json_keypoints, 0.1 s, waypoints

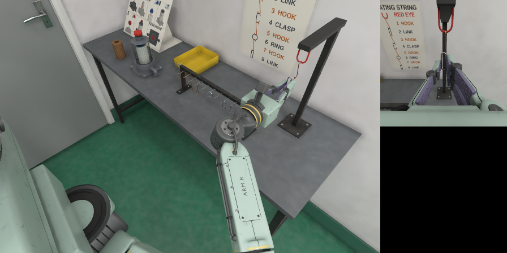R 824 -40 320, 100 6 0, 6 -100 0, 11. Base. Camera 316 -281 738, 38 54 -75, 78 -62 -5
{"arm": {"points": [704.0, -47.4, 319.8, 822.9, -24.8, 320.0, 824.7, -55.9, 320.0]}, "base": [0.0, 0.0, 0.000]}

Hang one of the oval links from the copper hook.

{"arm": {"points": [705.5, -49.3, 321.3, 824.6, -28.7, 321.4, 826.1, -57.2, 321.3]}, "base": [0.6, 0.2, 0.000]}
